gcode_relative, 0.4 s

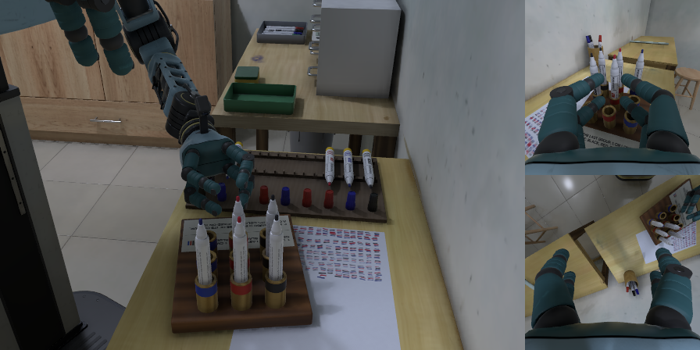R 535 -221 1138, 0 0 -100, 0 100 0, 112, tips 19 -66 131, 19 66 131, -19 66 131, -19 -66 131. L 478 58 878, 81 -58 -11, -59 -81 -3, 21, tips 19 19 130, 19 -19 131, -19 -19 131, -19 19 131. Base. Camera 822 -383 1241, -47 72 -51, 84 55 0

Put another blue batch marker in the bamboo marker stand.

T1 G91 G1 X0.7 Y1.1 Z-0.1
T2 G91 G1 X-35.4 Y52.4 Z-1.0 A16.3 B14.5 C-3.4 S22.5
T2 M100 (thumb) 0.0 0.7 1.0
